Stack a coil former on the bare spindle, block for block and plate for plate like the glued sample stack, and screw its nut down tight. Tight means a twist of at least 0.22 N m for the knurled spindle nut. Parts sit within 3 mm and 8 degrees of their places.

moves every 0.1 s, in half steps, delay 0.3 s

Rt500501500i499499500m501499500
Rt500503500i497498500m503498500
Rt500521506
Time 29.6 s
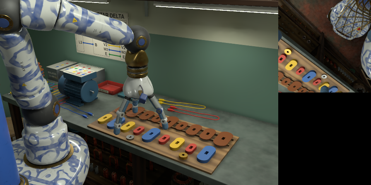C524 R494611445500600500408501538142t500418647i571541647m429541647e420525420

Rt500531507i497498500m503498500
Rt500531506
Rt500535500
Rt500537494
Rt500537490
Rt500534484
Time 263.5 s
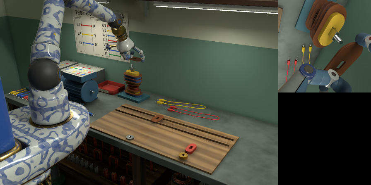C524 R487619625528591530561459567085t500528601i557529646m448528647e417528553

R498498502502500500500
hold
hold
R503506496498500500500
R503512492496500501500
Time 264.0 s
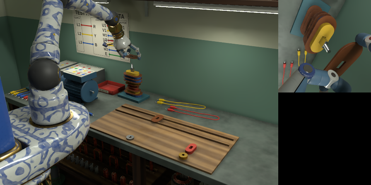C524 R483618630528591531561459568085t500528601i557529646m448528647e415530555

R503518494
R501524496
R500524498
R500522500
R500518500
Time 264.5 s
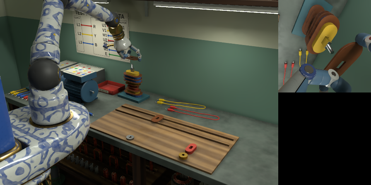C524 R484621629528592529561460569085t500528601i557529646m448528647e416531556

R500518500
R500516500e495510509
R500514500e495508507
hold
hold
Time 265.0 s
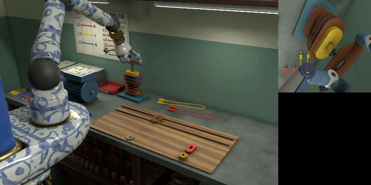C524 R484627629528592529561460569085t500528601i557529646m448528647e416533558

hold
hold
R500510500
R500518500
R500526500
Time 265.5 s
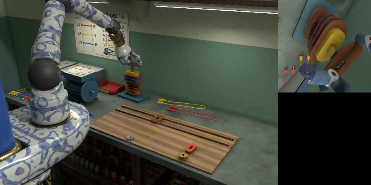C524 R484628629528592529561460569085t500528601i557529646m448528647e416534558

R500528500
R500530498
R500530498
R500524500
R500516500
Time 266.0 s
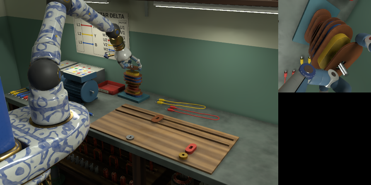C524 R484635629528592529561460569085t500528601i557529646m448528647e417536560

R500508500
R500506498
hold
hold
hold
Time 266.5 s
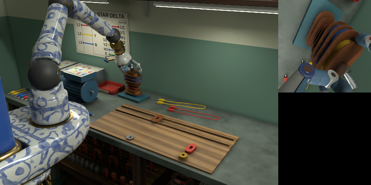C524 R484639629528592529561460569085t500528601i557529646m448528647e418538561

Rt500499498i506503501m492505500
Ri500500502m490506499
Ri497498503m487507498
Ri500501502m490505499
Rt500500501i502503501m495503500
Ri504506500m500501501
Rt500501502i506506499
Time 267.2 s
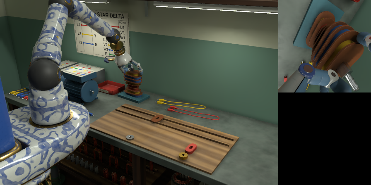C524 R484639629528592529561460569092t500527599i559530648m440533646e418538561

Ri507506499
Ri507505499m501500500
Rt500499498i506504498
Rt500499497i504503499
hold
